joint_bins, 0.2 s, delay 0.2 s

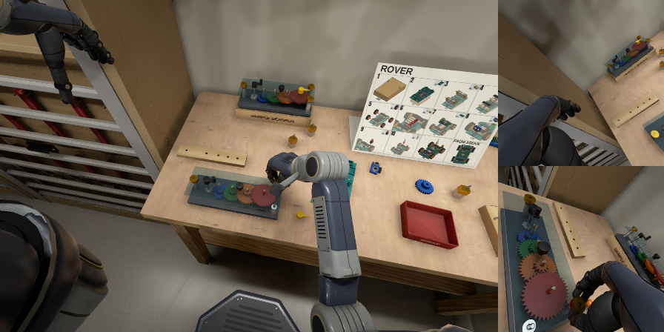R joints -42 19 25 93 9 -78 -28, 474 8 82, 0 -1 -100, 72 70 0, 16, tips 17 30 124, 24 61 125, 6 62 125, -10 43 56, -21 41 51. L joints 70 80 -31 105 75 -115 18, 406 374 433, 0 0 -100, -100 0 0, 96, tips 15 12 123, 21 -106 124, 4 -106 125, -13 -107 122, -28 -104 102. Torso joints 655. Base. Head 12 55. Camera 103 17 685, 56 12 -82, 21 -98 0

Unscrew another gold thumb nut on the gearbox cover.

148 149 120 98 148 97 65 4 127 128 129 128 129 128 128 128 128 128 128 128 128 128 128 128 128 128 128 128 128 128 255 128 128 128 128 128 128 128 128 128 128 128 128 128 128 128 128 128 128 128 128 128
